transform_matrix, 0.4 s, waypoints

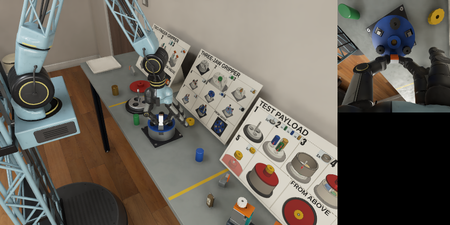R 497 -160 108, 4 -4 -100, 89 -46 5, 11, tips 0 -18 175, 30 99 175, 0 16 178, -30 108 171. Camera 153 -910 784, 36 71 -61, 89 -45 0
matrix: 0.463 0.886 0.039 0.497 0.886 -0.462 -0.036 -0.160 -0.014 0.052 -0.999 0.108; gripper: 0.011; thumb: 0.000 -0.018 0.175; index: 0.030 0.099 0.175; middle: 0.000 0.016 0.178; ring: -0.030 0.108 0.171

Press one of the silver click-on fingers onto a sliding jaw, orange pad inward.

matrix: 0.457 0.889 0.033 0.497 0.889 -0.456 -0.035 -0.159 -0.016 0.045 -0.999 0.103; gripper: 0.000; thumb: 0.000 0.009 0.160; middle: 0.000 -0.028 0.151; ring: -0.030 0.107 0.171
